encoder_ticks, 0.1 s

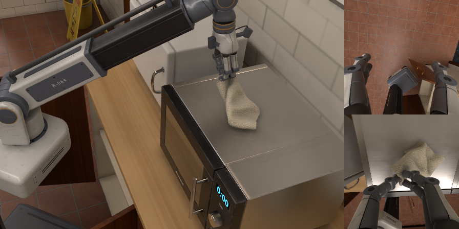R joints 65 120 249 0 -113 68, 305 -724 1297, 5 -11 -99, -69 -73 5, 2, tips 0 -11 146, 12 8 145, -12 7 145. L joints 50 115 192 0 -103 90, 439 634 1224, 13 15 -98, 76 -65 0, 126, tips 0 74 145, 12 -73 147, -12 -73 146. Torso joints 697. Camera -647 -933 1982, 70 27 -66, 39 -92 4
2791,3412,249,2045,763,2820,2,0,-11,146,12,8,145,-12,7,145,2619,3354,192,2050,874,3069,126,0,74,145,12,-73,147,-12,-73,146,697

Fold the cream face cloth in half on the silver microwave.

2800,3442,257,2044,769,2810,0,0,-4,143,12,0,141,-12,-1,141,2619,3354,193,2050,874,3069,126,0,74,145,12,-73,147,-12,-73,146,697
